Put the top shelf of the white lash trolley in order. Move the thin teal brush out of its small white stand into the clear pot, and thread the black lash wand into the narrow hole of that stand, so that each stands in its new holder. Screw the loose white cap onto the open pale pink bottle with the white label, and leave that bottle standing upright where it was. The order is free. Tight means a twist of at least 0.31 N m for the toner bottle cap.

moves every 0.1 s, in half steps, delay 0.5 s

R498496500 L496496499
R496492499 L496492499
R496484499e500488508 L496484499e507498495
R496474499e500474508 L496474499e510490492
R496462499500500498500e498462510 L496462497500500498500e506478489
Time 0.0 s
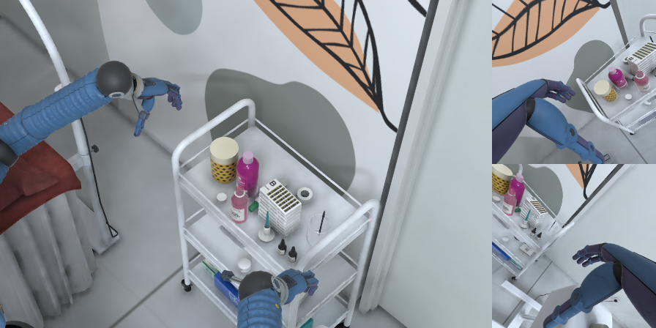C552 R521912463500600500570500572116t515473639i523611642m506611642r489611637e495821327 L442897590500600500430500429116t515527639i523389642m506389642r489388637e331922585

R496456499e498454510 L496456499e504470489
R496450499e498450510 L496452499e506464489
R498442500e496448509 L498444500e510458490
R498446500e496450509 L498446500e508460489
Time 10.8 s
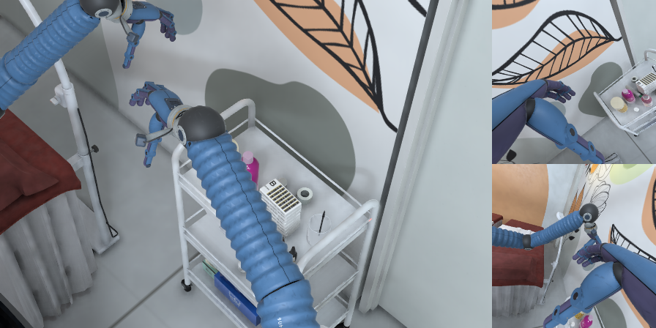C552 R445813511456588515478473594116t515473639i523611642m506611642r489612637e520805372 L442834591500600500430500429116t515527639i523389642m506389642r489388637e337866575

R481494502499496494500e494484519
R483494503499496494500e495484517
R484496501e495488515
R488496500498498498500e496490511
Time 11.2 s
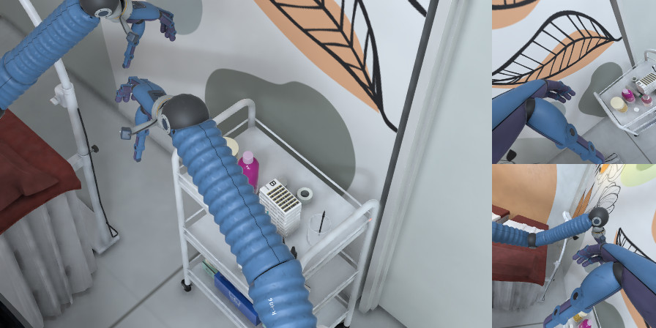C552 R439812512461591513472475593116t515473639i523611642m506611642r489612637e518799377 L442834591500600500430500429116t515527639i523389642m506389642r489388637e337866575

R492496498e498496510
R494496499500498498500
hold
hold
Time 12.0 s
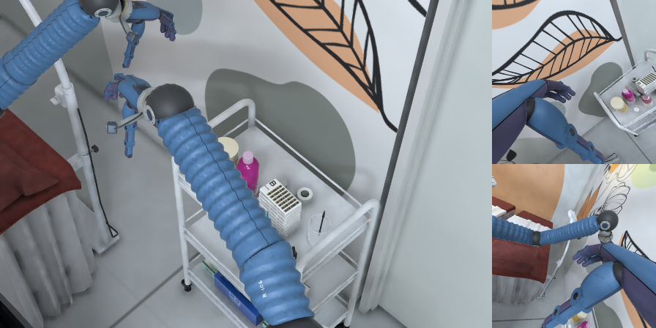C552 R435812514465593510467477592116t515473639i523611642m506611642r489612637e517793380 L442834591500600500430500429116t515527639i523389642m506389642r489388637e336866575

R497494495
R497494495
hold
hold
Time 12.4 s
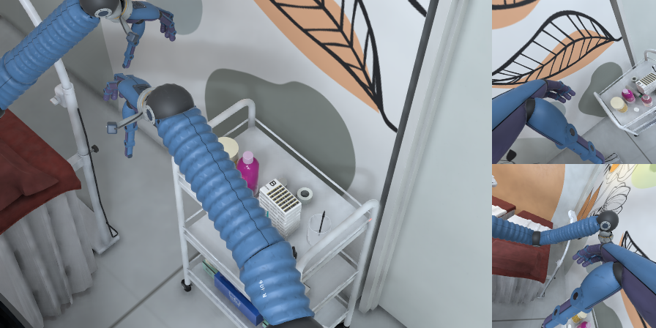C552 R435812514465593510467477592116t515473639i523611642m506611642r489612637e517793380 L442834591500600500430500429116t515527639i523389642m506389642r489388637e336866575

hold
hold
R498498500
R499498504502500498500
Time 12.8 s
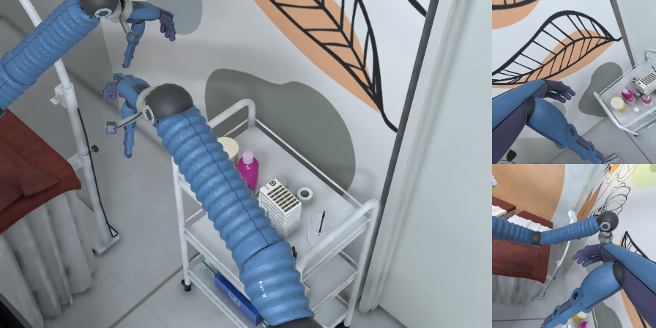C552 R434811513465593510467477592116t515473639i523611642m506611642r489612637e517793380 L442834591500600500430500429116t515527639i523389642m506389642r489388637e336866575

R503500507
R504500511505498497500e505524517
R505500515505496497500e506530524
R506504520505496495500e505530527
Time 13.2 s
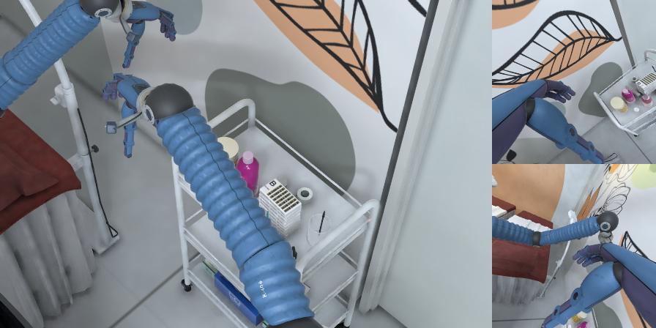C552 R435811513465593510467477592116t515473639i523611642m506611642r489612637e517793380 L442834591500600500430500429116t515527639i523389642m506389642r489388637e336866575

R510504524507496495500e504532529
R513504529509496496500e506542530
R515504529509496496500e505548536
R516508534509496494500e505550536
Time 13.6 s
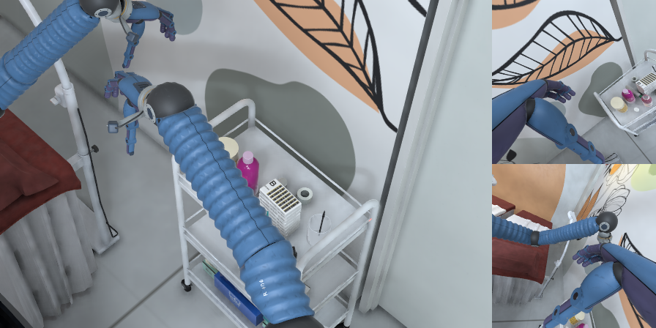C552 R436812516467593512465475590116t515473639i523611642m506611642r489612637e517796383 L442834591500600500430500429116t515527639i523389642m506389642r489388637e336866575

R519508536511498494500e505558538
R523512539514498492500e503562539
R526514542514498492500e503570537
R530516543511498494500e501574539
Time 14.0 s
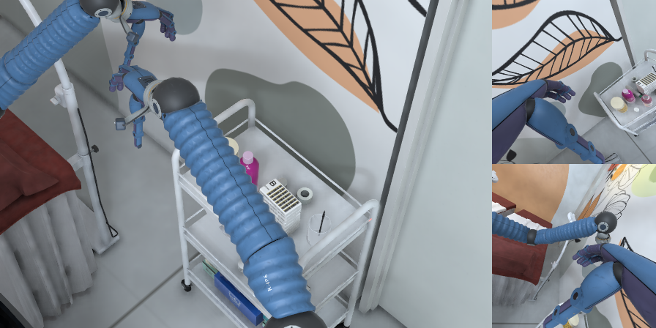C552 R439814523469594517461472588116t515473639i523611642m506611642r489612637e518803388 L442834591500600500430500429116t515527639i523389642m506389642r489388637e337866575

R536518544511498494500e499578538
R538524544513500494500e494580540 Le500500500
R542528545513502494500e493584537 Le507504497
R546536544511502494500e489590537
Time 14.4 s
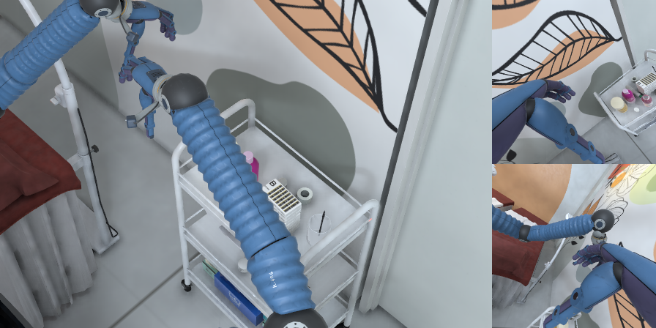C552 R444817532474593524458466584116t515473639i523611642m506611642r489612637e519815396 L442834591500600500430500429116t515527639i523389642m506389642r489388637e337866575

R552536545511504494500e484592538
R555542543511504494500e481596535
R558550538509506494500e478598530
R563558535507508495500e474598528
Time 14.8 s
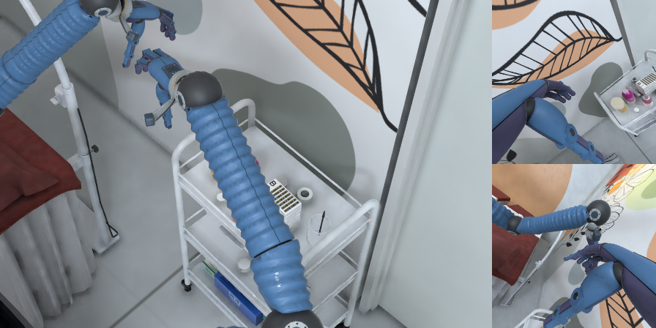C552 R453822542477592532457461581116t515473639i523611642m506611642r489612637e518831403 L442834591500600500430500429116t515527639i523389642m506389642r489388637e336866575

R567564533507508495500e471598523
R568572530505508497500e470594517
R569580524503510496500e467594514
R568586517503512496500e463594513
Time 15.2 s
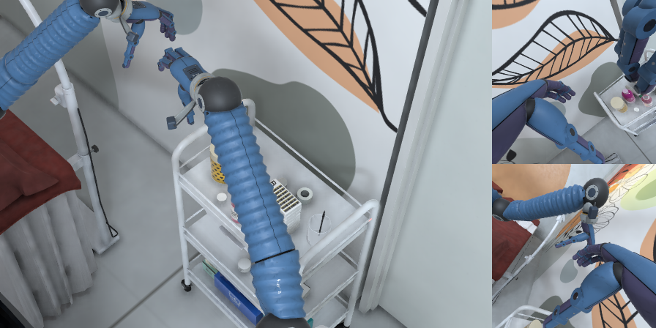C552 R465832553481590539457457579116t515473639i523611642m506611642r489612637e514850410 L442834591500600500430500429116t515527639i523389642m506389642r489388637e337866575

R567592513501512496500e459594510
R566598507498510498500e456590508
R563604502496510497500e454586505
R560608495496512497500e455582501
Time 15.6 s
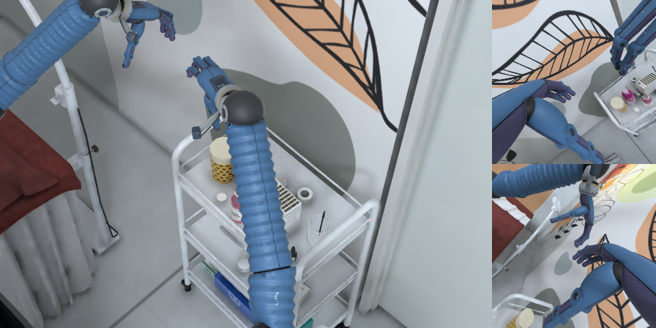C552 R480847560486589543461455580116t515473639i523611642m506611642r489612637e508870413 L442834591500600500430500429116t515527639i523389642m506389642r489388637e337867575

R557608491494512499500e455576499
R552608486494510499500e455572499
R546606483492510498500e456564497
R541604479492508498500e458558496
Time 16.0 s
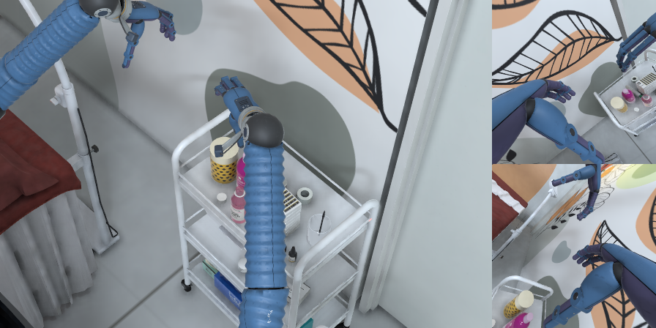C552 R494869562490590543467456584116t515473639i523611642m506611642r489612637e500889414 L442834591500600500430500429116t515527639i523389642m506389642r489388637e337866575

R533598478492508500500e460552496
R529594475492508500500e462548495
R523586476492506500500e464542497
R519576477492506498500e468536498
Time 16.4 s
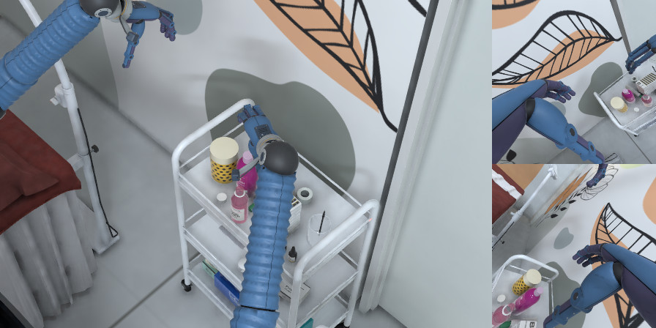C552 R506893560493592540474460588116t515473639i523611642m506611642r489612637e491905412 L442834591500600500430500429116t515527639i523389642m506389642r489388637e337867575

R517568477494504499500e472530497
R512558478494504501500e476526497
R507544483e480518500
R505534487496502499500e485514501
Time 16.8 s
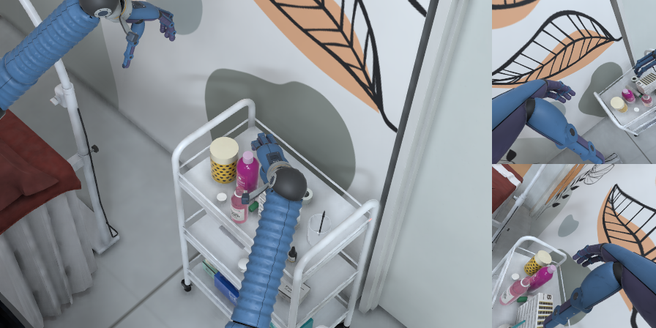C552 R513914555494594535478465591116t515473639i523611642m506611642r489612637e482915410 L442834591500600500430500429116t515527639i523389642m506389642r489388637e337867575

R504518491e491506502
R502510492
hold
hold
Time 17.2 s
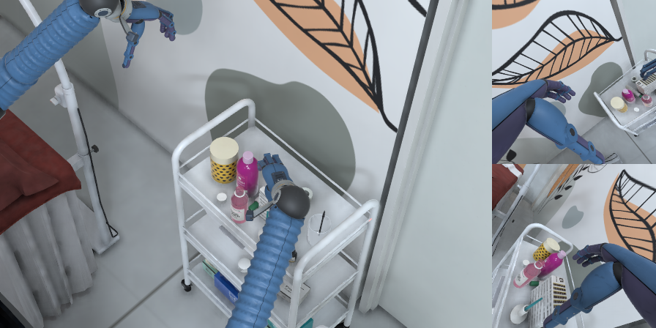C552 R515927551495595531481469593116t515473639i523611642m506611642r489612637e477922408 L442834591500600500430500429116t515527639i523389642m506389642r489388637e337867575

hold
hold
Rr500492501
Rr499460496
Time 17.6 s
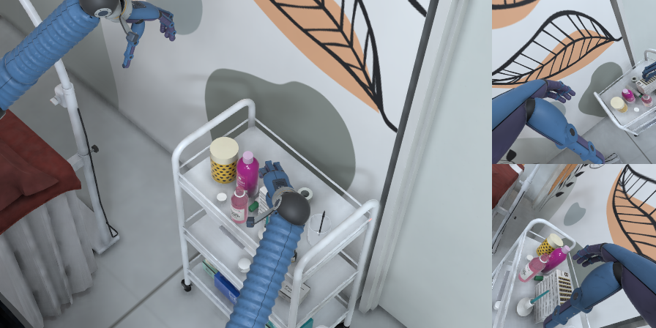C552 R516931550495595530481470593116t515473639i523611642m506611642r489612637e476923407 L442834591500600500430500429116t515527639i523389642m506389642r489388637e337866575

Ri501500500r500426466
Rr501432445
Rr502463440
hold
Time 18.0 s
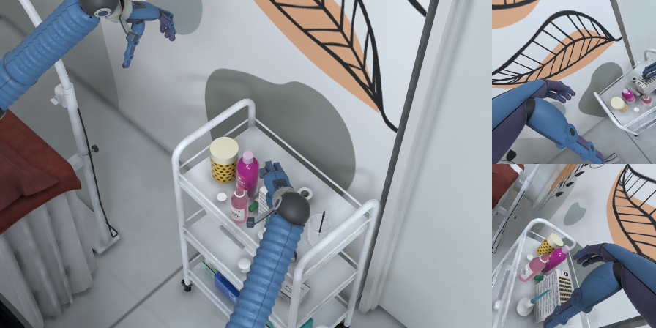C552 R516931550495595530481470594116t515473639i523611642m506611642r489610638e476923407 L442834591500600500430500429116t515527639i523389642m506389642r489388637e337867575

hold
Rr500500496
Rr500500499
Lr500508501
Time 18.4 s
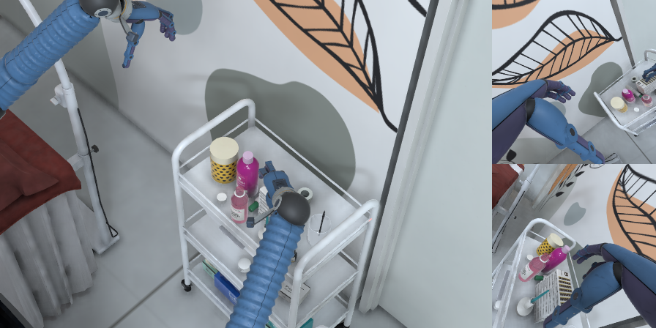C552 R516930550495595530481470594116t515473639i524611642m506611642r490532586e476923407 L442834591500600500430500429116t515527639i523389642m506389642r489388637e337867575

Lr499540496
Li501500500r500574466
Lr501568445
Lr502537440
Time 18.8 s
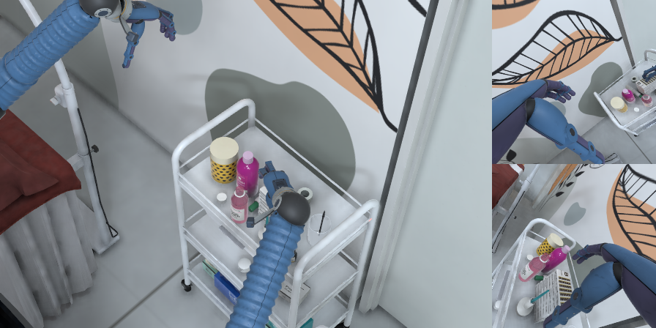C552 R516931550495595530481470594116t515473639i524611642m506611642r491531571e476923407 L442834591500600500430500429116t515527639i523389642m506389642r489388637e337867575

hold
hold
Lr500500496
R500498498500498500500t500503501i500497500m500497500 L503506496500504500500t500499500r500500499e493498503
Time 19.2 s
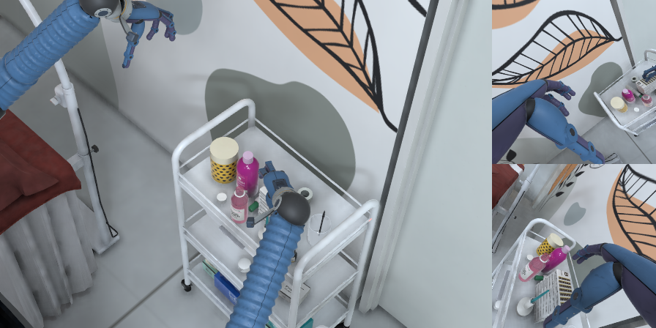C552 R516931550495595530481470594116t515473639i524611642m506611642r491531571e476923407 L442834591500600500430500429116t515527639i524389642m506389642r490460607e337867575

R500500500500490500500t500504502i500495500m500495500 L511528494502510500500t500495502i500503501m500503500r500500498e474498507
R500504502500484500500t500505502i500495500m500495500 L518546493502514500500t500498501i500501500m500501500r501500500e475510503
R500504502500482500500t500507502i500495500m500495500 L520552494500516500500t500497501i500504500m500504500e484522497
R502504500500484502500t500509501i500494500m500493500 L520554494500516500500t500492502i500502500r500500499
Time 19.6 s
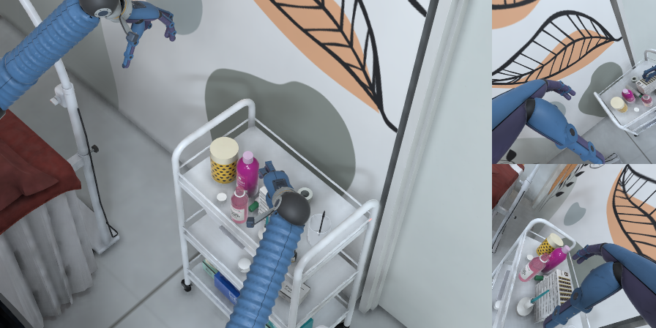C552 R516931550495595530481470594116t515473639i524611642m506611642r491531571e476923407 L442834591500600500430500429116t515527639i524389642m506389642r491469571e337867575

R502502500500484502500t500505500m500491500 L520552494500516498500t500498501i500500499m500501500r499500500
R500504500500482500500t500505500i500494500m500490500 L520552492500516498500t500496501i500502500m500503500
R500504500500482500500t499503502i500492500m500490500 L520552492500516498500i500504500m500505500r500500501
R502504502500482500500t500505501i500490500m500495500 L520552494502516500500t500498500i500506500
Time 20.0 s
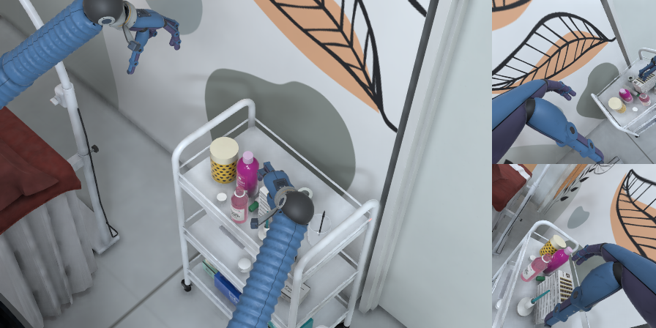C552 R516932550493595529472470591112t515479641i524605642m506605642r491531571e477921409 L445843590500600501424500435116t515524640i524391642m506391642r492469570e332868576

R500504502500482500500t500509500i500489500m500495500 L520552494502516500500i500505500m500505500
R500504500500484500500t500509499i500489500m500494500 L520552494500516498500t500496500i500505500m500505500
R500504500500484500500i500489500m500491500 L520550494500516498500t500497501i500502500m500502500
R500504502502482500500t500505500i500490500m500489500 L520552494502516498500t500490502i499505501m500505500r500500498
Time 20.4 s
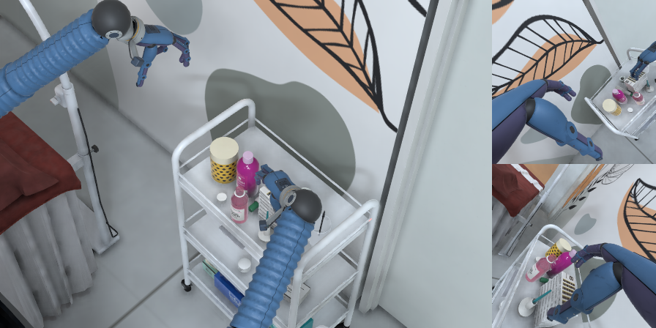C552 R516934551489595527461470587094t515486642i524597642m506594642r491531571e479918412 L449855589500600501417501445109t515519641i524394642m506395642r491469570e330875574

R500504502500482500500t500506499i500495500m500489500 L520550494502516498500t500500499i500502500m500502500r500499500
R502504500500482500500t500508499i500495500m500489500 L520552494500516500500t500499499i500505500m500505500r500500501
R502502500500482500500t500506501i500495500m500494500 L520550494500516500500t500502500r500500501
R500508498500484500500t500507501i500492500m500495500 L520552494502516500500t500498502i500504500m500505500
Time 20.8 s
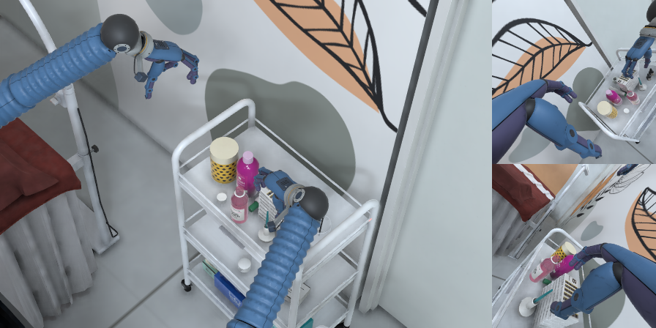C552 R516935552485595526450470582075t515494644i524583642m506586642r491531571e480914416 L454867589501600502411501455100t515515642i524400642m506401642r491469571e329881572

R500510500500484500500t500509501i500495500m500495500 L520554494502516498500t500497500i500504500
R500514500500484500500t500511501i500494500 L520552494500516498500t500494499i500505500m500504500
R500516500500484500500t500511501i500495500m500495500 L520550494500516500500
R500516498500484500500t500512500i500492500m500495500 L520550494502516500500i500504500m501504500
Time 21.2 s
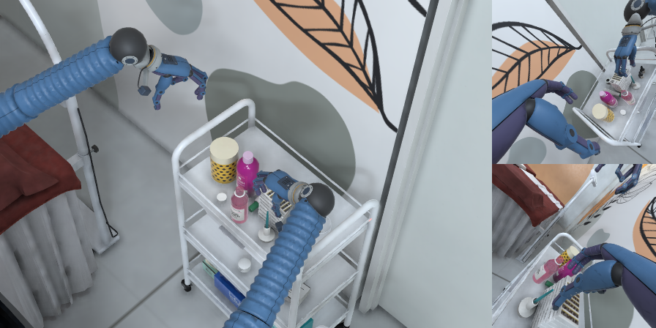C552 R516937552482595524440470574058t515501643i524575642m506573642r491531571e481910421 L458878588501600502406502466093t515513642i524405642m506406642r491468571e329886569

R500516498500484500500t500511500i500495500m500495500 L520550494502516498500
R501512496500488500500t500504500i500495500m500495500 L520552494500516498500t500495498i500504500m500505500
R498504498t500504500i500496500m500495500 L520552494500516498500t500496500m500503500
Rt500505500i500497499m500498499r500500499 L520552494502516498500t500496501i500504500m500504500
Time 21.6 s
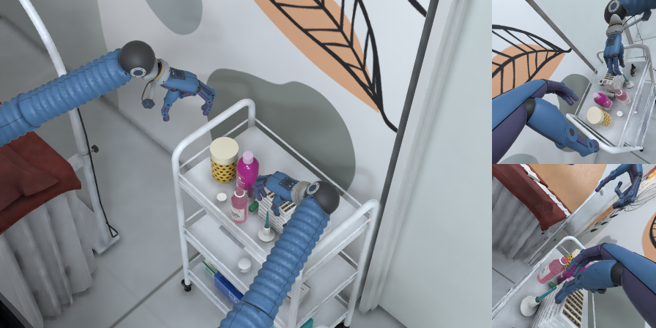C552 R516941553479595522431470566040t515513644i524567642m506568642r491531571e481907425 L463891587501600503402502478084t515509644i524410642m506410642r491468571e329891567

R498496498t500501500i500499500m500499500r501500500 L520550494502516500500t500495501i500503500
Rt500502500i500498500m500498500r500500499 L520552494502516500500t500495501i500505500m500504500
Rt500499500i500500501m501499501r500500501 L520552494502516498500i500503500
L520552494500516498500t500495501i500504500m500505500
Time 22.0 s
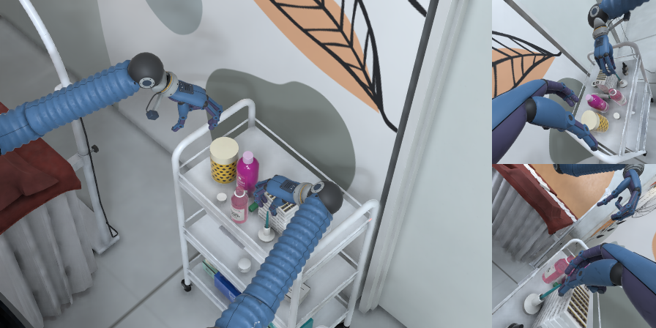C552 R516944553477595520426470560024t515522644i524561642m506561642r491531571e481904429 L467902587502600503401503490076t515505642i524414642m506415642r491468571e330895564

L520550494500516500500m500502500
L520550494502516500500t500489502i500506499m500505499r500500497
Rr500500499 L520552494502516498500t500499500i500502500m500502500r500501500
L515542495500514498500m500501500r500500501
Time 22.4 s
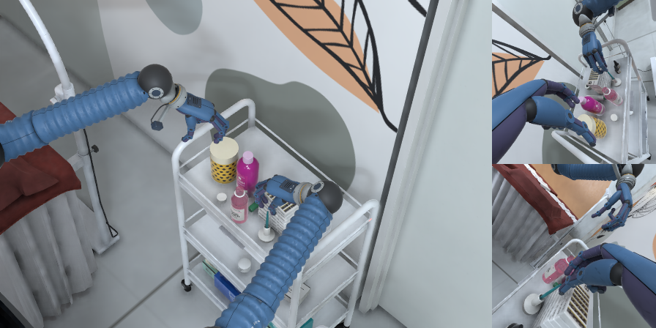C552 R516944553477595520426470560019t515525644i524558642m506559642r491531570e481904429 L471914586503600504400503502066t515500643i524419642m506419642r491468571e333898562

L507520495t500492501i500505500m500505499r500499500
Lt499500500i500501500m500501500r500499501
Lt500496501i500502500m500502500r500500499
Lt500504499i500498500m500498501r500501501
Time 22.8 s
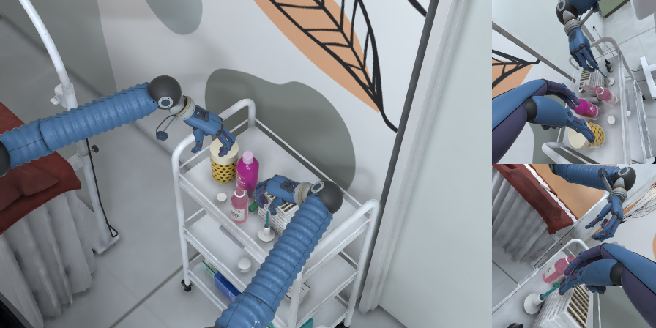C552 R516944553477595520426470560020t515524644i524559643m507559642r491531571e481904429 L476926585504600505401503514053t515492644i524424642m506423642r491469569e336901559

hold
L500496498
L501494496i500499500
L499492496
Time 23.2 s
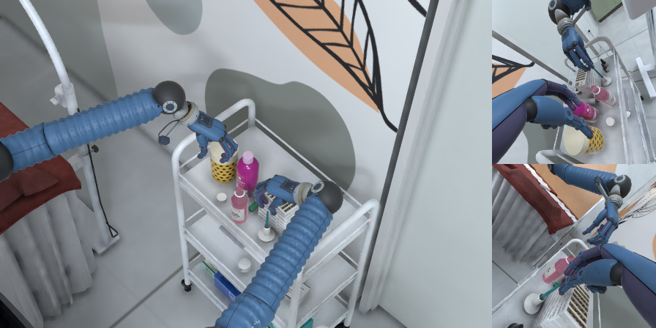C552 R516944553477595520426470560020t515524644i524559643m507559642r491531570e481904429 L477929585504600504402503517051t515491644i524426642m506425642r491468570e337902558

hold
hold
hold
R496510497
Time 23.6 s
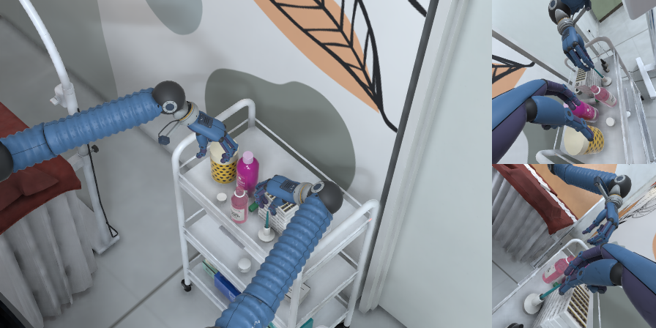C552 R516944553477595520426470560020t515524644i524559643m507559642r491531570e481904429 L477929585504600504402503517054t515493644i524425642m506424642r491469571e337902558

R494524497498500498500
R495528495
R499522496
R498520498
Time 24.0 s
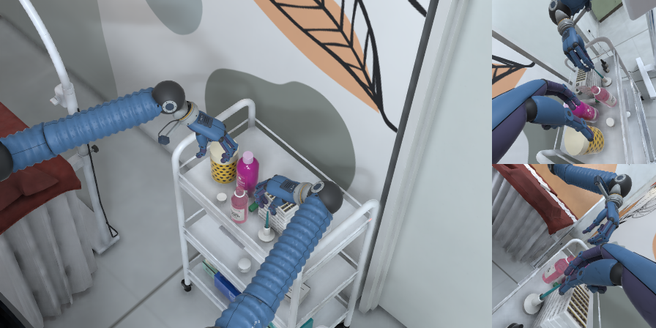C552 R516944553477595520426470560020t515524644i524559643m507559642r491531570e481904429 L477929585504600504402503517054t515493644i524424642m506424642r491469571e337902558

R498518498
R498510498
hold
hold
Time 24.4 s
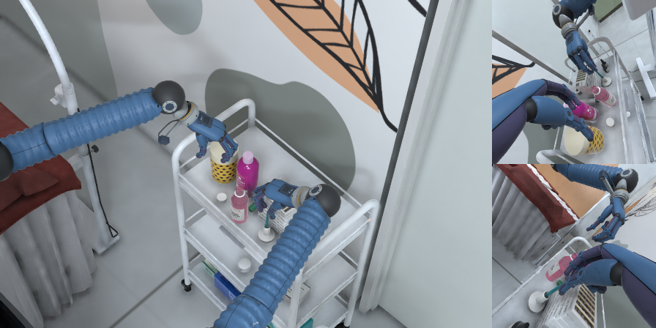C552 R516950552478596519426471560020t515524644i524559643m507559642r491531570e480905429 L477929585504600504402503517054t515493644i524424642m506424642r491469571e337902558

R501496496t500501500i500497500m500497500
Rt500505500i500494500m500494500
hold
Rt500505500i500494500m500494500
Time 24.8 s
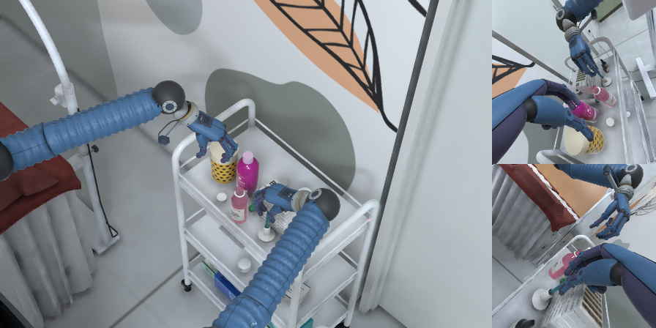C552 R516953552478596519426471560020t515524644i524559643m507559642r491531570e480906429 L477929585504600504402503517054t515493644i524424642m506424642r491469571e337902558

Rt500504499i500494499m500494499
Rt500504499i500494499m500494499
Rt500504500i500494500m500494500
Rt500501500i499499500m499499500
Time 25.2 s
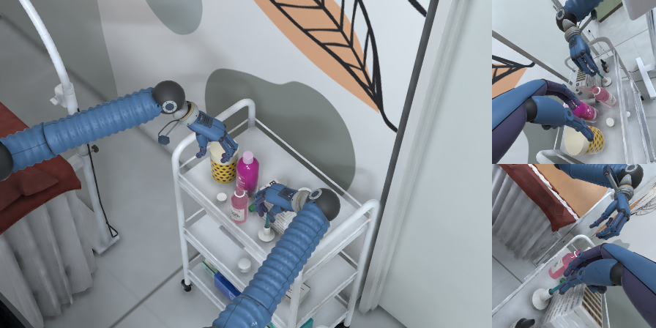C552 R516953552478596519426471560011t515528644i524554643m507554643r491531570e480905429 L477929585504600504402503517054t515493644i524424642m506424642r491469571e337902558

Rr500500499
Rr500500498
R498494498t500503500i500499499m500499499
R498482498i500498499r500501498
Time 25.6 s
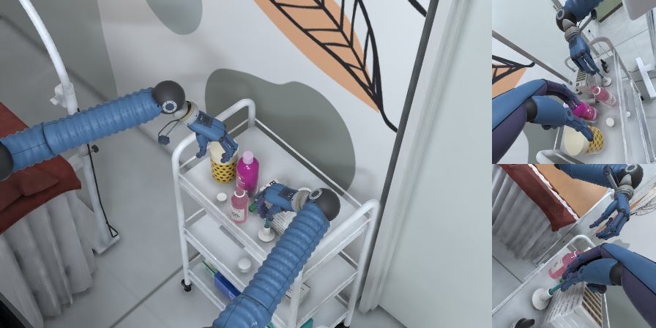C552 R516953552478596519426471560002t515532644i524548643m507549643r491531570e480905429 L477929585504600504402503517054t515493644i524424642m506424642r491469571e337902558

R498470498
R498458498
R498452498
R498446498
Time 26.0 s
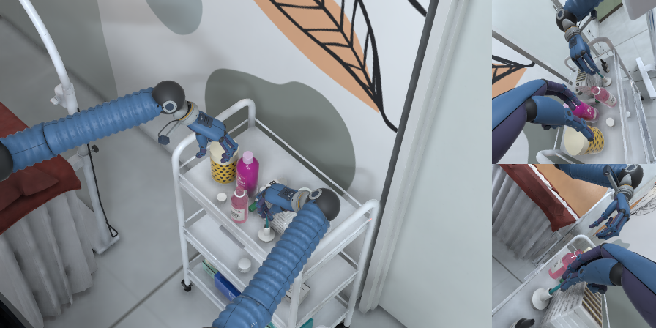C552 R516952552478596519426471560002t515531644i523549642m506549642r491531569e480905429 L477929585504600504402503517054t515493644i524424642m506424642r491469571e337902558

R498448498
R500466498
R500486498
R498496498
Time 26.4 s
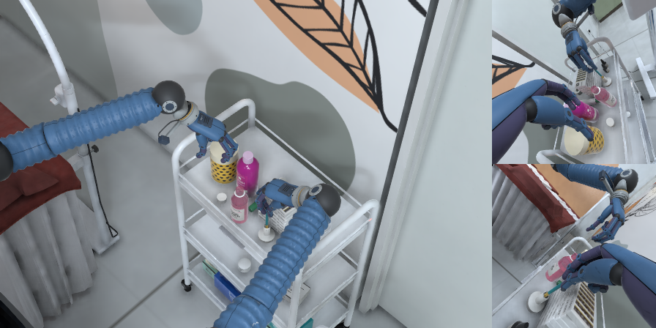C552 R516945552478596519426471560002t515532644i524548642m506548642r491532567e481905429 L477929585504600504402503517054t515493644i524424642m506424642r491469571e337902558

hold
R501494494502502500500
R514486482502514500500
R525478468502530500500
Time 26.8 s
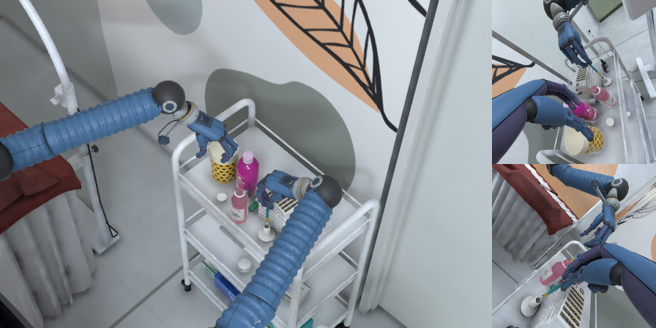C552 R516939552478596519426471560002t515532644i524548642m506548642r491532567e482904428 L477929585504600504402503517054t515493644i524424642m506424642r491469571e337902558

R532472461502538500500e510532437
R534472462502540500500
R537476468502538500500
R535482476502538500500
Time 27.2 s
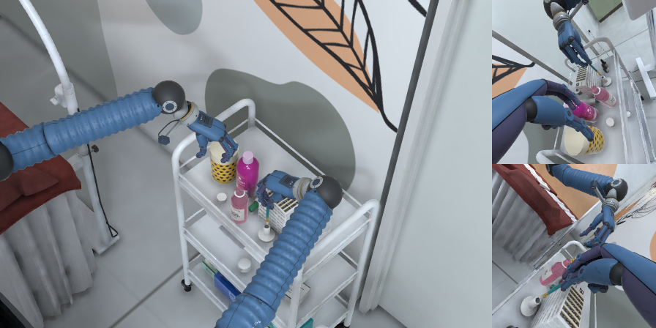C552 R517938551479596520428471563002t515532644i524548642m506548642r491532567e482905426 L477929585504600504402504517054t515493644i524424642m506424642r491469571e337902558

R537484487502538500500
R538486493500540500500
R538488503500540498500
R539492508500538498500
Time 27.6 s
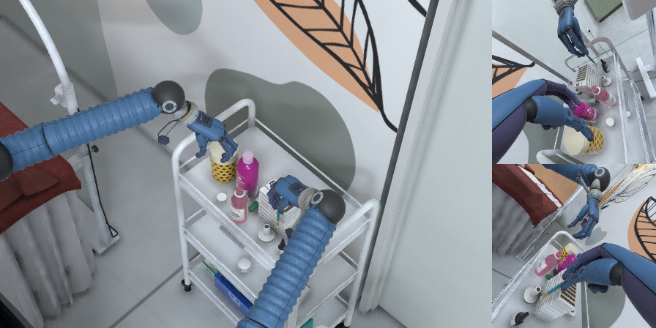C552 R525933544485595526449470581001t515532644i524548642m506548642r491532567e484912412 L477928585504600504402503517054t515493644i524424642m506424642r491469571e337902558

R543494510500538498500
R543494510500538498500
R540494512500540498500
R538494512500540498500
